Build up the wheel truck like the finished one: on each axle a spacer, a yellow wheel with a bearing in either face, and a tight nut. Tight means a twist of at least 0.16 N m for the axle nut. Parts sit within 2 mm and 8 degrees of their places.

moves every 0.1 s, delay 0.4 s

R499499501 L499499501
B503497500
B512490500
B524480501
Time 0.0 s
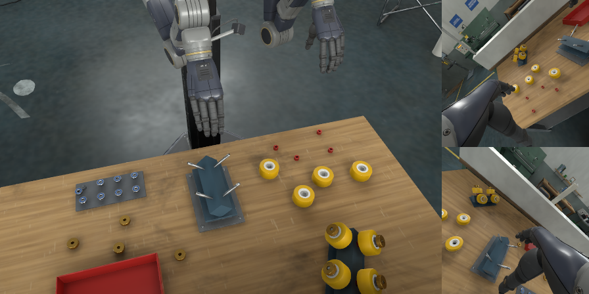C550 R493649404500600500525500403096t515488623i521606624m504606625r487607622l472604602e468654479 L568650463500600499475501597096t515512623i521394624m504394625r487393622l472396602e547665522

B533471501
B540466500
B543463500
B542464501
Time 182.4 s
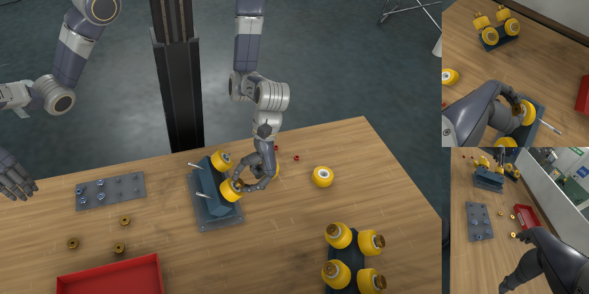C550 R370679376500600500586500449096t515488623i521606624m504606625r487607622l472604602e378666442 L512685378432571482429443542022t515472624i524437625m506434625r490460563l479461557e517677463

L501500502477523494500t499485496i499507498m500506498l500500498
L501500502475525494500t499484495i498508498m499507497r500499497l500500498
L501500502475526494500l500499498
L501500503474526494500
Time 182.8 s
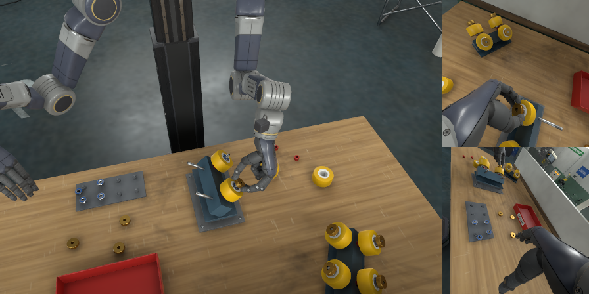C550 R370679376500600500586500449096t515488623i521606624m504606625r487607622l472604602e378666442 L512685378432571482434451557022t516473624i524437625m506435625r490460561l479460555e518679467

L501501503474526494500r499499499l500499499
L501501502474526493500
L501501502474526493500
L501501502474526494500t498485496r500498499
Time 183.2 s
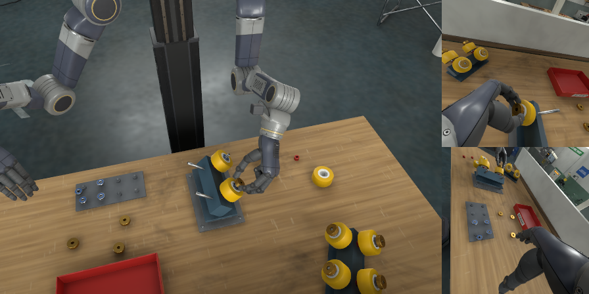C550 R370679376500600500586500449096t515488623i521606624m504606625r487607622l472604602e378666442 L512685378432571482464488592021t516472624i524437625m506435625r490459557l479459552e520682479

L501501501475526494500
L502501501475526494500
L502501501474526494500
L502501501474526494500
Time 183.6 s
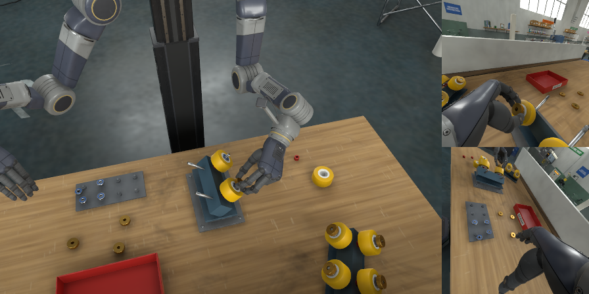C550 R370679376500600500586500449096t515488623i521606624m504606625r487607622l472604602e378666442 L512685378432571482503528596021t517471624i523436625m505434625r490459556l478458551e522682479

L502501501474526493500
L501501500475526493500
L501500500475527493500t497486496i499509497
L501500500474527493500
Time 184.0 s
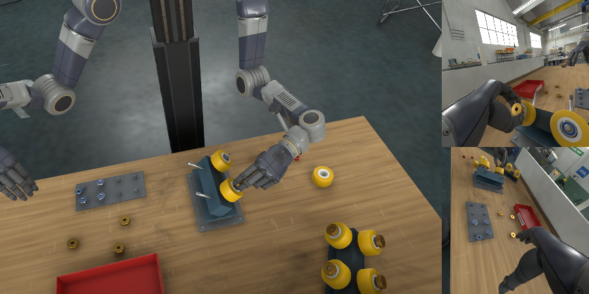C550 R370679376500600500586500449096t515488623i521606624m504606625r487607622l472604602e378666442 L512685378431570481541559570021t516471624i523436625m505434625r490457556l478458551e527679469

L500500500474526493500
L500500500476525494500
L500500500478523494500
L500499500482519495500
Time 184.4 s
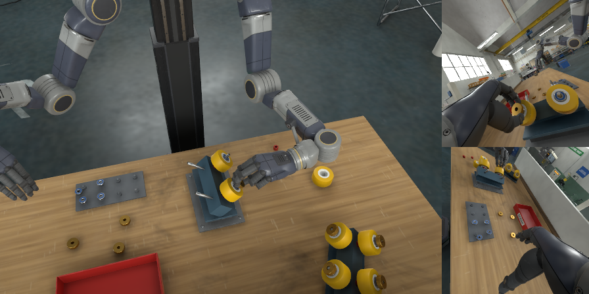C550 R370679376500600500586500449096t515488623i521606624m504606625r487607622l472604602e378666442 L512685378431570482566572521021t516471624i524437625m505434625r490457556l478458551e534671456

L500499500487514496500
L500499500492508498500
L500499500497504499500
hold
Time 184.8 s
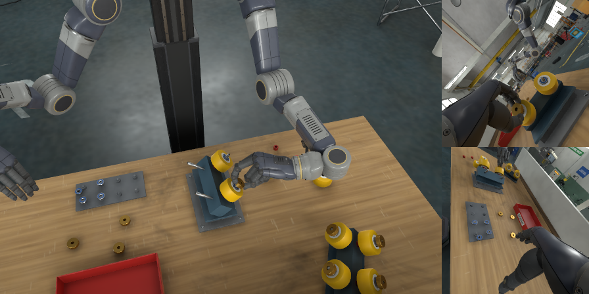C550 R370679376500600500586500449096t515488623i521606624m504606625r487607622l472604602e378666442 L512685378430569482571564472021t515471624i524437625m505434625r490457556l478458551e539662445

hold
Lt499488496i499507498m501507498
Lt499495499i499503499m500503499
Lt500501500i500499500m500499500
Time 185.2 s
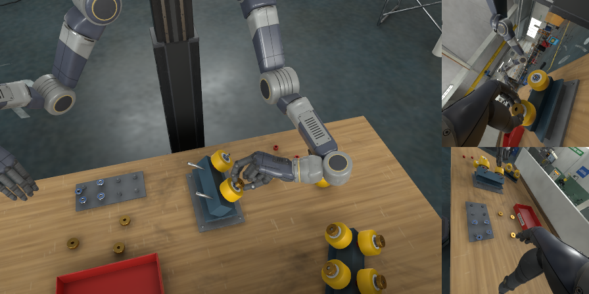C550 R370679376500600500586500449096t515488623i521606624m504606625r487607622l472604602e378666442 L512685378430569482569559459021t515471624i524437625m505434625r490457556l478458551e540659443

Lt500502500i500498500m499498500
Lt500503500i500497500m500497500
Lt500504500i500496500m500496500
Lt500505500i499492500m500495500r500501504l500501501
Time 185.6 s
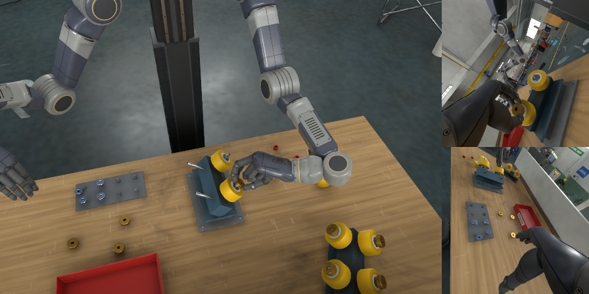C550 R370679376500600500586500449096t515488623i521606624m504606625r487607622l472604602e378666442 L512685378430570483569559459023t515472624i524436625m506433625r490457556l478458551e540659443

Lm500497500l501503503
Lt500503500i500496500r500502507l501502505
Lm501499500l500501503
Lr500500503l500500502
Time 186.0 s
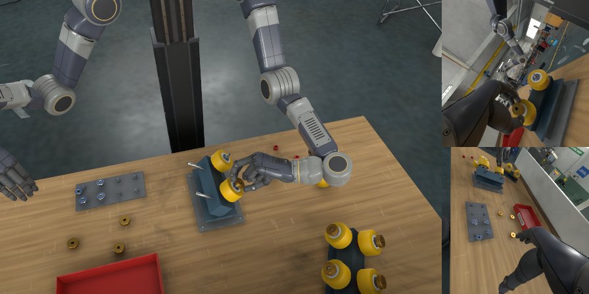C550 R370679376500600500586500449096t515488623i521606624m504606625r487607622l472604602e378666442 L512685378430570483569559459030t515475624i524432625m506430625r490457556l478458551e540659443

L501499502502497501500r500500502l500500502
L501499502506493502500r500500502
L501500501513486503500
L500500501520480505500r500500502l500500502
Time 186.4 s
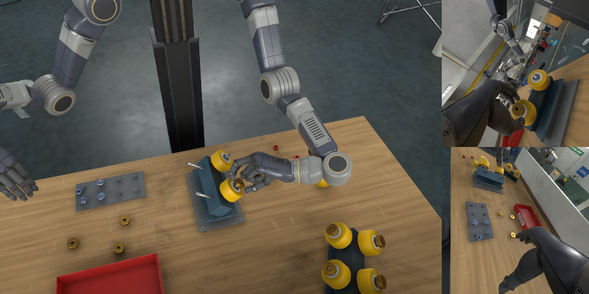C550 R370679376500600500586500449096t515488623i521606624m504606625r487607622l472604602e378666442 L512685378430570483569559459037t515479624i524427625m506427625r490459563l479461556e540659443

L500499502525475507500r500501501
L500499502528470507500
L500499502530468508500
L501499502531468509500
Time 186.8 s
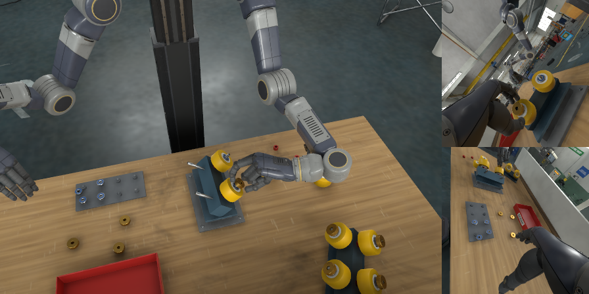C550 R370679376500600500586500449096t515488623i521606624m504606625r487607622l472604602e378666442 L512685378431570482572568486037t515479624i524427625m506427625r490459565l479461558e537665448

L500499502531468509500
L500499502531468508500
L500499501531469508500
L500499500531468509500
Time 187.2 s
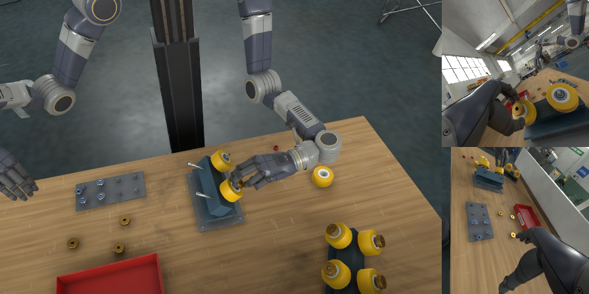C550 R370679376500600500586500449096t515488623i521606624m504606625r487607622l472604602e378666442 L512685378431570482555567549037t515479624i524427625m506427625r490460566l478461559e529677464

L500499500531468509500
L501499501531468508500
L501499501531468508500
L501499501531468508500
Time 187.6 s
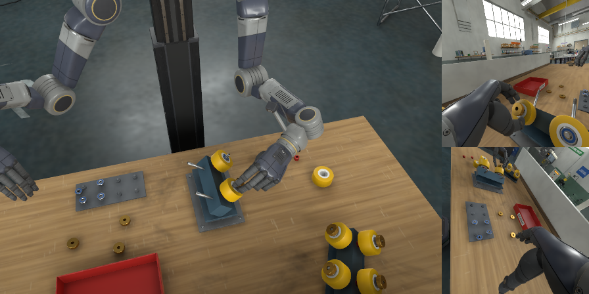C550 R370679376500600500586500449096t515488623i521606624m504606625r487607622l472604602e378666442 L512685378432571482519541589037t515479624i524427625m506427625r490460566l478461559e524681475

L501499500531468508500
L501499500531468508500
L501500501528471507500
L501500501525475506500
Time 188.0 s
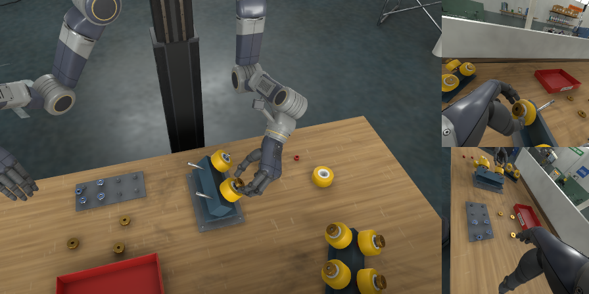C550 R370679376500600500586500449096t515488623i521606624m504606625r487607622l472604602e378666442 L512685378432571482464489593037t515479624i524427625m507427625r490460566l478461559e521682479

L501500501519481505500
L501499501512488503500
L500499501506494502500
hold
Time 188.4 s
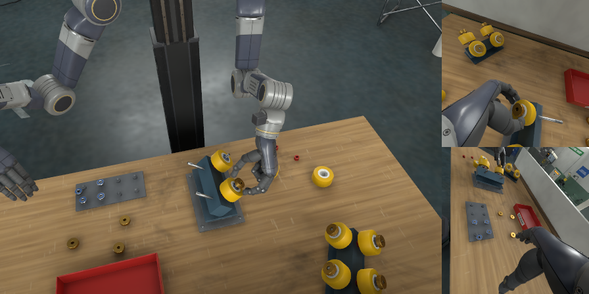C550 R370679376500600500586500449096t515488623i521606624m504606625r487607622l472604602e378666442 L512685378432571482433450556037t515479624i524427625m507427625r490460566l478461559e519679468

hold
Lt500498500i499503500m500502500
Lt500496500i499505500m500504500
Li500505500m500504500
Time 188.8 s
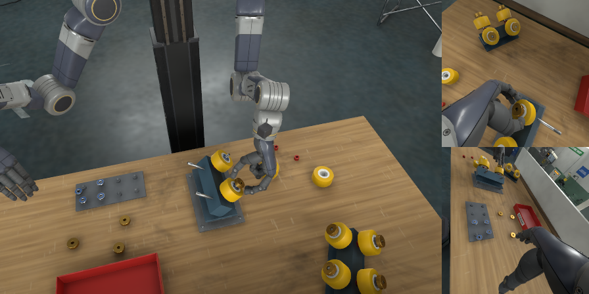C550 R370679376500600500586500449096t515488623i521606624m504606625r487607622l472604602e378666442 L512685378432571482429442541037t515479624i524427625m507427625r490460566l478461559e518677463

Lt500496500i500505500m500504500
Lt500497500i500505500m500504500
Lt500497500i500505500m500504500
Lt500497500i500505500m500505500
Lt500501500i500501500m499500500
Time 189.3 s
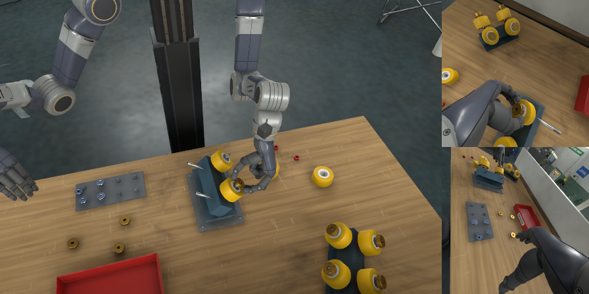C550 R370679376500600500586500449096t515488623i521606624m504606625r487607622l472604602e378666442 L512685378432571482429443541029t515475624i524432625m506431625r490460566l478461559e518677463

Lt500495499i499503499m500502499
Lt501488497i499506498m500505498r500500497l500500498
Lt502483495i499508497m500508497l501500497
L501499502498503499500i499508497r500500497
L501499502494506498500t501484496i499509497m500509497r500500497l501499498
L501499501489511498500r500500497l501499498
L501500501484516496500t500485496l500500498
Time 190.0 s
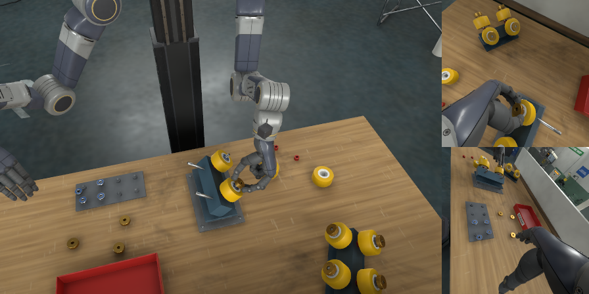C550 R370679376500600500586500449096t515488623i521606624m504606625r487607622l472604602e378666442 L512685378432571482429443541022t515472624i524436625m506434625r490460564l478461558e518677463

L501500501479521495500r500500497l500500498
L501500502476524494500
L501500502475525494500i498508498m499507497r500499497l500499498
L501500501474526494500
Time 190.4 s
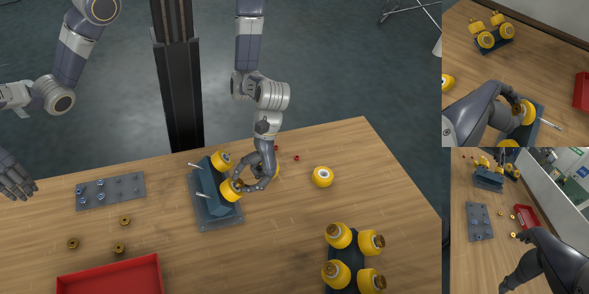C550 R370679376500600500586500449096t515488623i521606624m504606625r487607622l472604602e378666442 L512685378432571482434451557021t516472624i524437625m507435625r490460561l479460555e519679469

L501500501474526494500
L501501502474525493500t500484495r500499499l500499499
L501501501474526493500
L501501501475526494500
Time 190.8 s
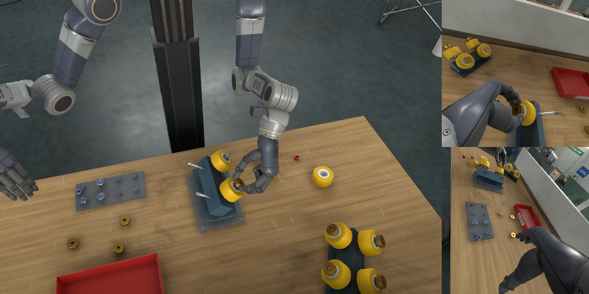C550 R370679376500600500586500449096t515488623i521606624m504606625r487607622l472604602e378666442 L512685378432571482455478586021t516472624i524437625m506435625r490460558l479460553e520682477

L501501501475526494500r499499499
L501501501474526493500
L501501501474526493500
L501501501475526494500
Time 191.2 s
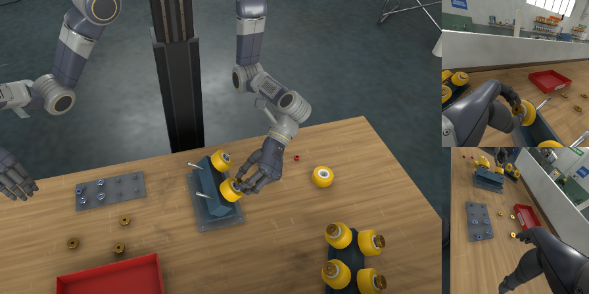C550 R370679376500600500586500449096t515488623i521606624m504606625r487607622l472604602e378666442 L512685378432571482493518598021t516472624i524437625m506435625r490459557l478459552e522682480

L501501500475526494500
L501501500474527493500
L501501501474527493500
L501501501475526493500t497485496r500499499
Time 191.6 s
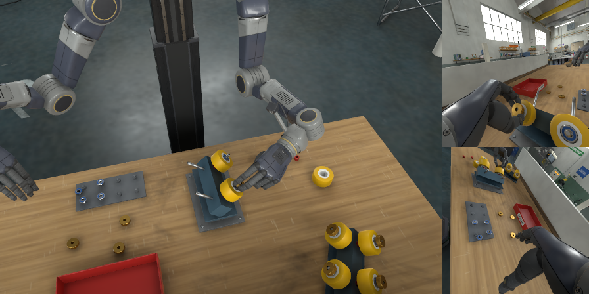C550 R370679376500600500586500449096t515488623i521606624m504606625r487607622l472604602e378666442 L512685378431570481537556574021t516472624i524437625m506435625r490458556l478458551e527679471

L501500500475526493500
L501500500475527493500
L501500500477525493500
L501499500480521494500
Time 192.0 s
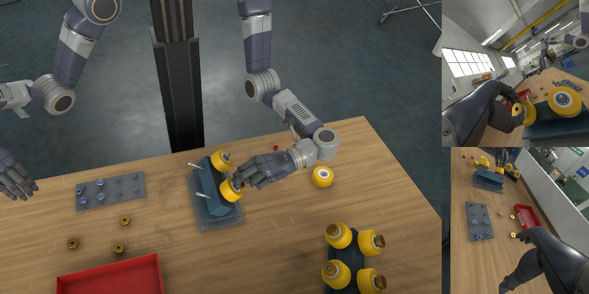C550 R370679376500600500586500449096t515488623i521606624m504606625r487607622l472604602e378666442 L512685378430569481564572528021t517471624i524436625m506435625r490458556l478458551e533673458

L500499501485516495500
L500499501490511496500
L500499501495506498500
hold
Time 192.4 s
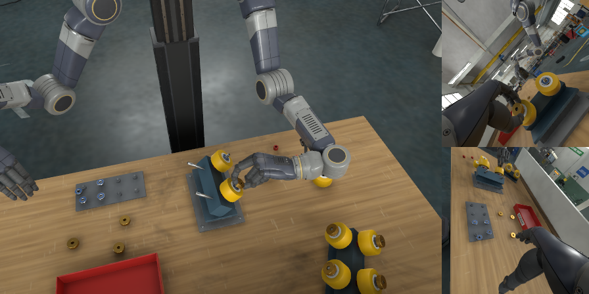C550 R370679376500600500586500449096t515488623i521606624m504606625r487607622l472604602e378666442 L512685378430569482571566477021t516471624i524436625m506434625r490457556l478458551e539662446

hold
hold
hold
Lt499491498i499506499m500505499
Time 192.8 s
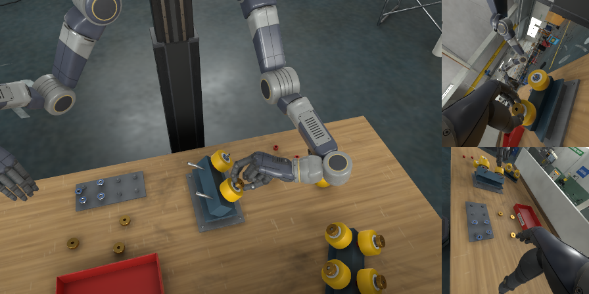C550 R370679376500600500586500449096t515488623i521606624m504606625r487607622l472604602e378666442 L512685378430569482569559459021t515471624i524436625m506434625r490457556l478458551e540659443

Lt500498500i500501500m500501500
Lt500501500i500499500m500499500
Lt500502500i500497500m500497500
Lt499503500i500496500m500496500
Lt499506500i500492500m500494500r500501501l500501501
Lm500496500r500503503l500502504
Lt500504500r500502506l500501503
Lr500501504l501502504
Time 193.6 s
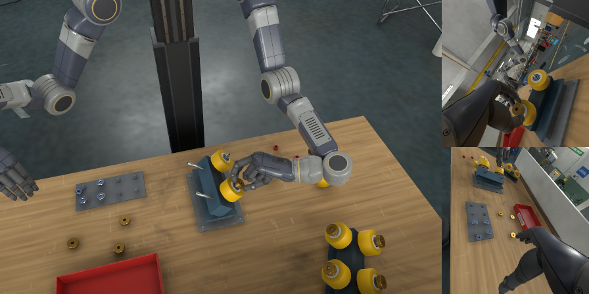C550 R370679376500600500586500449096t515488623i521606624m504606625r487607622l472604602e378666442 L512685378430569482569559459026t516474624i524434626m506432625r490457556l478458551e540659443

Li499500499r500500503l501501504
L501500501501499500500r500499504l501501504
L500500501504495501500
L500499502510490503500r500499503
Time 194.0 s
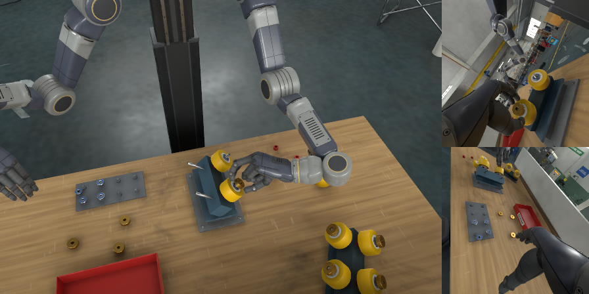C550 R370679376500600500586500449096t515488623i521606624m504606625r487607622l472604602e378666442 L512685378430570482570559459037t515479624i524427626m506427625r490460559l478460554e540659443

L500499502516484504500r500500502l500500501
L500499502522477506500
L500500502527472507500r500501501
L500500502530469508500
